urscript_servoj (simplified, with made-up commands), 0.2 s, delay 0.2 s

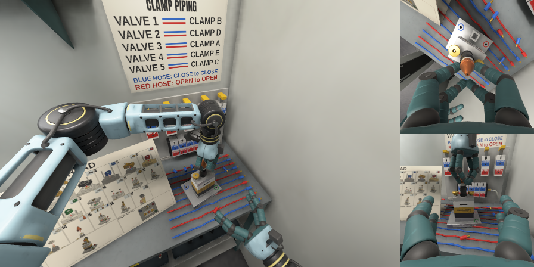R joints -38 37 -22 135 8 9 94, 357 -66 1011, 76 64 7, 64 -77 0, 112, tips 19 -66 131, 19 66 131, -19 66 131, -19 -66 131. L joints 100 22 -98 91 -81 86 52, 471 37 1049, 1 0 -100, 95 -30 1, 19, tips 19 18 131, 19 -17 130, -19 -7 131, -19 4 131. Torso joints 756. Base. Camera 138 12 1468, 77 12 -62, 16 -99 0
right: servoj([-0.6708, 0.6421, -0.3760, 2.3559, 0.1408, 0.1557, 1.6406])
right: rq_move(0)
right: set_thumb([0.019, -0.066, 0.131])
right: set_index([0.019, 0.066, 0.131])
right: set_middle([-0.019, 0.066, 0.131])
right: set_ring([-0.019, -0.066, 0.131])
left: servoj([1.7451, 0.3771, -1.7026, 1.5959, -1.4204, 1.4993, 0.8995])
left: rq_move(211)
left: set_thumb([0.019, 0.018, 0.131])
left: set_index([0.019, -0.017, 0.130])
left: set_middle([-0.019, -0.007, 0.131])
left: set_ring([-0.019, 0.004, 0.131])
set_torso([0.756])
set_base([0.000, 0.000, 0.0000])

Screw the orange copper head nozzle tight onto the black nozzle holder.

right: servoj([-0.6704, 0.6412, -0.3768, 2.3551, 0.1402, 0.1566, 1.6399])
left: servoj([1.7270, 0.4149, -1.6730, 1.6481, -1.4352, 1.5241, 0.3107])
left: rq_move(245)
left: set_thumb([0.019, 0.010, 0.128])
left: set_index([0.019, -0.004, 0.126])
left: set_middle([-0.019, 0.007, 0.124])
left: set_ring([-0.019, -0.011, 0.123])
set_base([0.000, 0.000, 0.0001])
